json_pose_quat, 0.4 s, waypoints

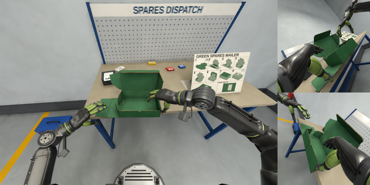R 402 -94 132, 18 24 -95, 59 75 30, 80, tips 15 -1 125, 21 94 126, 4 94 125, -13 95 122, -27 94 107. L 378 210 77, 54 -61 -57, -38 43 -82, 96, tips 15 13 123, 21 -105 124, 4 -106 125, -12 -107 122, -28 -103 103. Base. Head 0 45. Camera 100 -1 532, 71 0 -71, 0 -100 0
{"right": {"position": [0.402, -0.094, 0.132], "rotation": [0.046, 0.324, 0.934, 0.144], "gripper": 0.080, "thumb": [0.015, -0.001, 0.125], "index": [0.021, 0.094, 0.126], "middle": [0.004, 0.094, 0.125], "ring": [-0.013, 0.095, 0.122], "little": [-0.027, 0.094, 0.107]}, "left": {"position": [0.378, 0.210, 0.077], "rotation": [0.165, -0.313, 0.830, -0.432], "gripper": 0.096, "thumb": [0.015, 0.013, 0.123], "index": [0.021, -0.105, 0.124], "middle": [0.004, -0.106, 0.125], "ring": [-0.012, -0.107, 0.122], "little": [-0.028, -0.103, 0.103]}, "base": [0.000, 0.000, 0.000], "head": [-0.001, 0.787]}

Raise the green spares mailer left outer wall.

{"right": {"position": [0.451, -0.039, 0.101], "rotation": [0.010, 0.373, 0.927, 0.024], "little": [-0.028, 0.096, 0.107]}, "left": {"position": [0.380, 0.212, 0.074], "rotation": [0.165, -0.315, 0.827, -0.434], "index": [0.021, -0.106, 0.124], "little": [-0.028, -0.105, 0.103]}}
